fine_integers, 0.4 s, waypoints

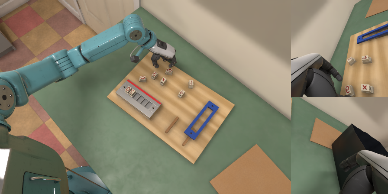R 465 -82 917, 0 0 -100, 100 0 0, 96, tips 15 -12 123, 21 106 124, 4 106 125. L 484 509 906, -1 -2 -100, -100 3 0, 23, tips 15 -20 124, 15 -74 126, 6 -44 74. Base. Camera 413 34 1655, -1 41 -91, 100 -4 -3
46535,-8157,91731,22206,22214,-5,9600,1503,-1191,12311,2122,10562,12426,404,10615,12531,48386,50924,90589,21781,-22436,123,2313,1520,-2046,12450,1491,-7350,12560,649,-4369,7381,0,0,0

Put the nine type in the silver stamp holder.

46536,-8157,91724,22210,22220,-8,9600,1501,-1189,12311,2123,10560,12426,403,10614,12531,50780,52401,88292,19583,-24521,100,2280,1520,-2036,12451,1478,-7386,12549,647,-4371,7394,0,1,0
